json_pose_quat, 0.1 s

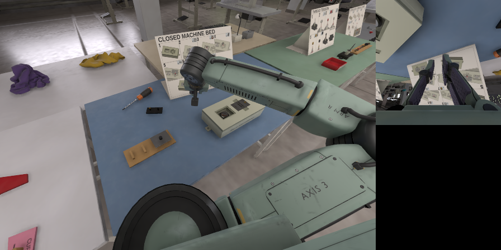R 701 -171 127, 60 -22 -77, 35 94 1, 18. Base. Head -13 51. Camera 230 -17 492, 62 -15 -77, -23 -97 0
{"arm": {"position": [0.701, -0.171, 0.127], "rotation": [0.333, 0.171, 0.926, -0.055], "gripper": 0.018}, "base": [0.000, 0.000, 0.000], "head": [-0.235, 0.884]}

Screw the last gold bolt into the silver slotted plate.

{"arm": {"position": [0.711, -0.132, 0.126], "rotation": [0.317, -0.044, 0.942, -0.101]}, "head": [-0.233, 0.884]}
